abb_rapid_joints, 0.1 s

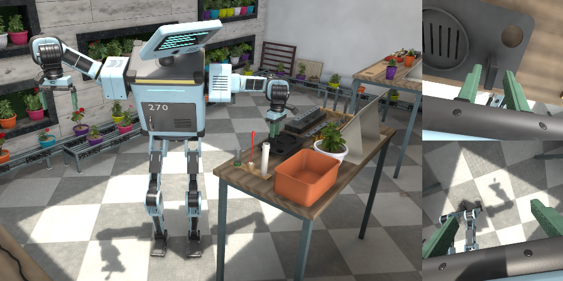R joints 14 122 31 108 124 -92 31, 418 -387 306, 0 0 -100, 0 -100 0, 110. L joints -44 47 82 138 86 -101 57, 179 514 98, 0 0 -100, 77 -63 0, 34. Torso joints 379. Base. Camera 1705 228 807, -90 -1 -44, -2 100 1
T_ROB_R: MoveAbsJ [14.3,122.3,30.8,107.8,123.6,-91.8,31.3], vmax, fine, tool0;
T_ROB_R: g_MoveTo 110.0;
T_ROB_L: MoveAbsJ [-44.3,47.4,82.1,138.4,85.8,-101.3,56.8], vmax, fine, tool0;
T_ROB_L: g_MoveTo 34.0;
Set_torso [379.1];
Set_base [0.0,0.0,0.0];

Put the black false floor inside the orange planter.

T_ROB_L: MoveAbsJ [-44.5,46.6,76.7,138.2,81.5,-97.5,56.1], vmax, fine, tool0;
Set_base [0.1,0.0,0.0];
